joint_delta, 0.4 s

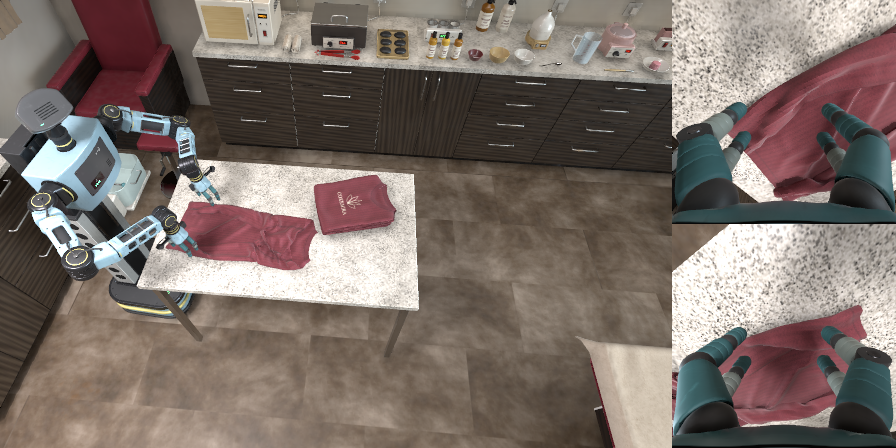R joints 84 46 -95 107 -97 80 85, 456 -159 103, 3 3 -100, -92 40 -1, 77, tips 18 -47 131, 19 47 131, -19 47 131, -19 -47 131. L joints 56 31 -63 104 -123 103 30, 467 113 102, 10 6 -99, 86 -51 6, 78, tips 18 47 131, 19 -47 131, -19 -47 131, -19 47 131. Torso joints 703. Base. Camera 1197 -912 1540, -8 56 -83, 99 15 1

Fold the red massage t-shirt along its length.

R485423487431492495379498t500500500i500499500m500499500r500501500 L480454520410494482626498t500499500i500501500m500501500r500499500 B500500500
